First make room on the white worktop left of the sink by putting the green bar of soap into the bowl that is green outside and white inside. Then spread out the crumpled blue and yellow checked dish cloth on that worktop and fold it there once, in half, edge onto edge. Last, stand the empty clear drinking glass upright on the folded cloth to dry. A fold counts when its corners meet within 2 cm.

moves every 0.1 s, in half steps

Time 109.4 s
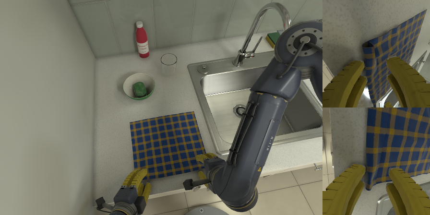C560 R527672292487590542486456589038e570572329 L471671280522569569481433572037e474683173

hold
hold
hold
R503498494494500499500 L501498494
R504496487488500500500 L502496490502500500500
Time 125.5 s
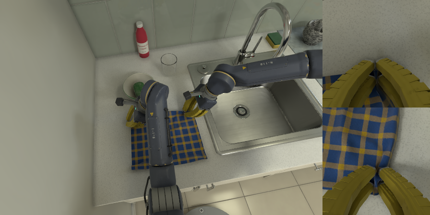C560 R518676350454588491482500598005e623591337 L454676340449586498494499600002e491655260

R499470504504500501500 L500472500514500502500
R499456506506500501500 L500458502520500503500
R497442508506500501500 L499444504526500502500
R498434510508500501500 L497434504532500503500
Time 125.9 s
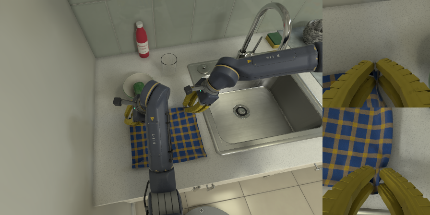C560 R517666351453588495482496598005e624586338 L454666340447584513494481598002e491657257

R498424510510500502500 L497426506536502502500
R498420510512500502500 L499424508536502500500
R496418510512500502495 L498420510535502500500
R498416512512500502500 L496418512533502499500e474496500
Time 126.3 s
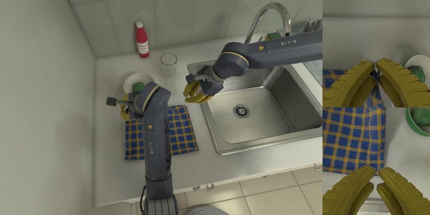C560 R517648353452587503482487597005e627575338 L454649342447577535496456590002e488659255

R498432512510500502500 L496432512525504498500
R499466506 L497466506512502498500
hold
L500502500
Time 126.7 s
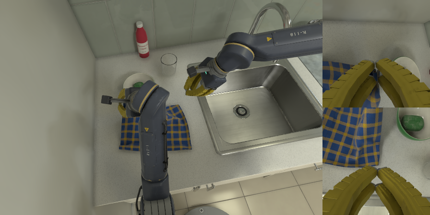C560 R517642355451587506482483597000e628569338 L453642343448574543497448586002e485658255

R500500500 L500500500
hold
hold
hold
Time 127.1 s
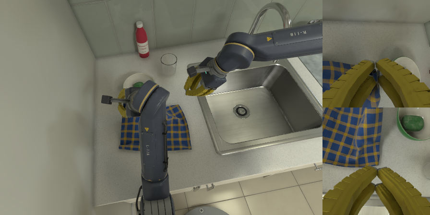C560 R517641355451587506482483597000e628569338 L453642343448574542497449586002e485658255

hold
hold
hold
hold
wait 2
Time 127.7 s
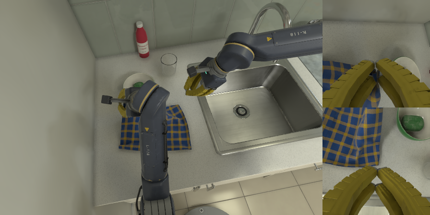C560 R517641355451587506482483597000e628569338 L453642343448574542497449586002e485658255

hold
hold
hold
hold
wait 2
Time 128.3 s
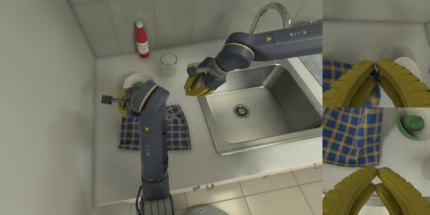C560 R517641355451587506482483597000e628569338 L453642343448574542497449586002e485658255

hold
hold
hold
hold
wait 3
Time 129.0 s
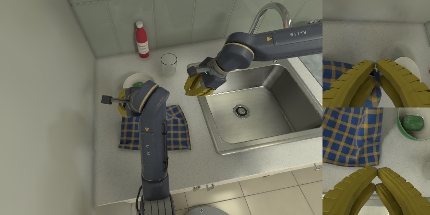C560 R517641355451587506482483597000e628569338 L453642343448574542497449586002e485658255

hold
hold
hold
hold
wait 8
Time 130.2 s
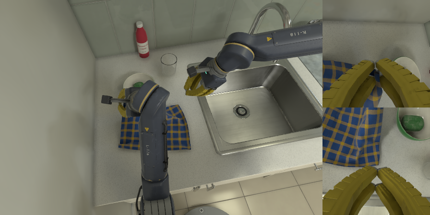C560 R517641355451587506482483597000e628569338 L453642343448574542497449586002e485658255

hold
hold
hold
hold
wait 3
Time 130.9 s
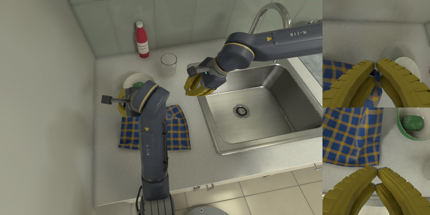C560 R517641355451587506482483597000e628569338 L453642343448574542497449586002e485658255

hold
hold
hold
hold
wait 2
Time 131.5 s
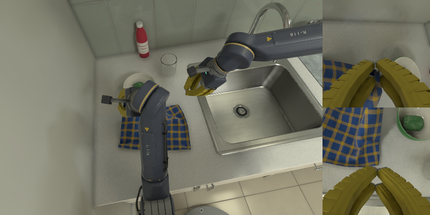C560 R517641355451587506482483597000e628569338 L453642343448574542497449586002e485658255

R497506493498500500540 L495510503502502498500
R496514487498502500540 L489522506503502496500
R493524479496502499540 L480534509503504494500
R492532472494504499540 L478542512505504493500
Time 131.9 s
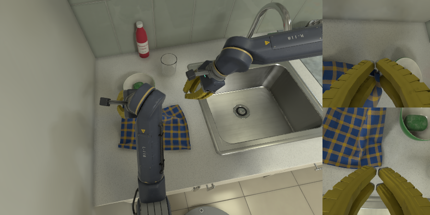C560 R516644352451587505483485597009e627571338 L451646344450574544497447585002e481659253

R489536468492504499536 L473552514505506493500
R488538465492504499500 L471554515505506493500
R488540463492504499500 L470554519507506493500
R488540463492504501500 L472552522507506493500
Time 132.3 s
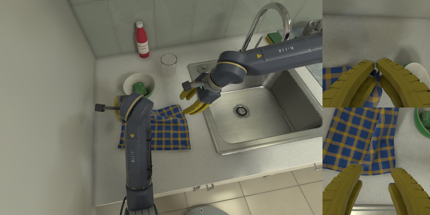C560 R514652346453588502486490598046e624576338 L446656347455575548497445583002e472661247

R488540463492504501500 L473548526507506493500
R490538466492504499500 L477544529507506495500
R489536468492504499500 L477540529507504495500
R491532470494504499500 L481534527505504497500
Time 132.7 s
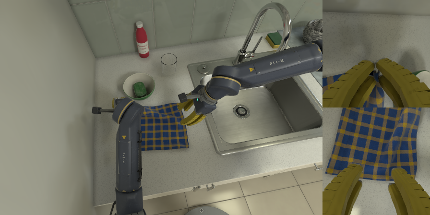C560 R511661337453588498489497599046e621582338 L440668353460574554497441580002e464660243

R494526477494502499500 L484526522505502497500
R495518483 L489518514504502499522
R497510491 L495508507
hold
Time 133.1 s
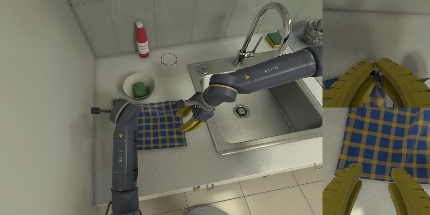C560 R510665333453588496490500599046e619585338 L437672357461574556498439579002e462659243

R500500500
hold
hold
L500498500
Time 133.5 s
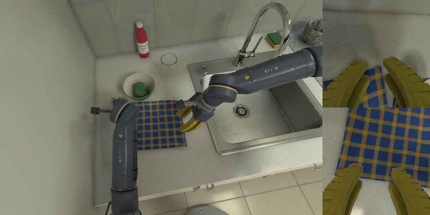C560 R510665333453588496490500599046e619585338 L437672357462573556498439579025e462659243

L501488492496500501500
L503474482491498503500
L507462469487496506500
L511460457480494509520
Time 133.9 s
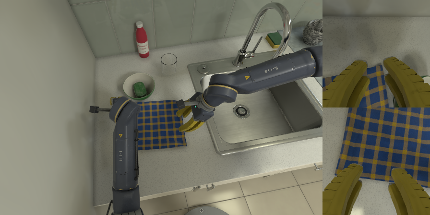C560 R510665333453588496490500599046e620585338 L437668354460575552498442581025e463659244

L514470443472496511500
L516484432463498514500
L517496426459498515500
L518504430459500515500
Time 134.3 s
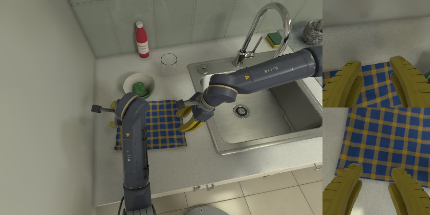C560 R510665333453588496490500599046e619585338 L441662339451581532501464593047e473661248

L516506442465500512500
L511506457474498510500
L506504477485498506500
hold
